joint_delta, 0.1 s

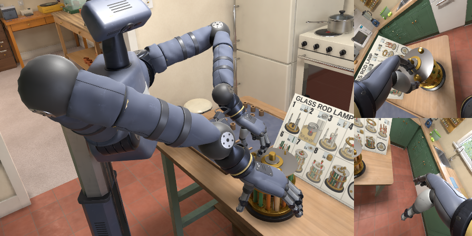R joints 7 136 -21 132 89 -22 47, 413 -372 340, 0 0 -100, 100 0 0, 96, tips 15 -12 123, 21 106 124, 4 106 125, -13 107 122, -28 104 102. L joints 102 26 -115 124 -132 62 -89, 449 7 216, 0 -1 -100, -92 40 0, 26, tips 15 -26 125, 23 -67 125, 6 -68 125, -10 -40 66, -22 -39 60. Torso joints 774. Base. Camera 287 -917 892, -8 87 -49, 99 3 -11

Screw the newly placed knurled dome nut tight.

R500500500500500500500500 L494479508497505554556501t500501500i500500500m500501500r500500500l500500500 B500500500
